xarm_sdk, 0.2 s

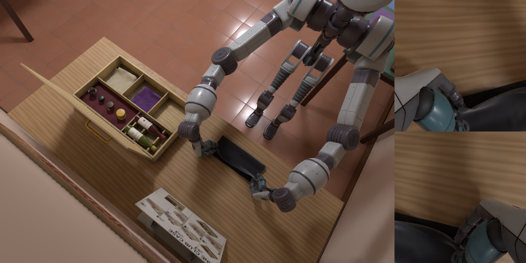R 822 -164 867, -71 49 -51, 58 -1 -81, 16, tips 21 40 153, 30 77 154, 6 76 154. L 827 121 866, -72 -46 -51, -59 2 81, 18, tips 22 -39 153, 30 -78 154, 6 -77 154. Base. Camera 1333 -40 2197, -37 -17 -91, -58 81 8
right.set_servo_cartesian([822.4, -164.3, 867.5, -122.2, -16.0, 65.4])
right.set_gripper_position(114)
right.move_thumb(21.4, 39.9, 153.0)
right.move_index(29.9, 76.6, 154.1)
right.move_middle(6.1, 75.9, 154.3)
left.set_servo_cartesian([826.8, 121.3, 865.8, 122.4, -16.3, -67.6])
left.set_gripper_position(127)
left.move_thumb(21.7, -38.8, 152.7)
left.move_index(30.0, -77.5, 154.3)
left.move_middle(5.9, -76.5, 154.3)
base.move(0.0, 0.0, 0.0)

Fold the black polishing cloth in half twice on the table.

right.set_servo_cartesian([832.3, -170.4, 867.4, -122.3, -16.0, 65.9])
right.set_gripper_position(118)
right.move_thumb(21.3, 39.7, 153.0)
right.move_middle(6.1, 75.7, 154.1)
left.set_servo_cartesian([836.8, 126.3, 866.7, 122.5, -16.3, -67.7])
left.set_gripper_position(119)
left.move_thumb(21.6, -39.5, 152.7)
left.move_index(30.1, -76.5, 154.2)
left.move_middle(6.0, -76.8, 154.3)
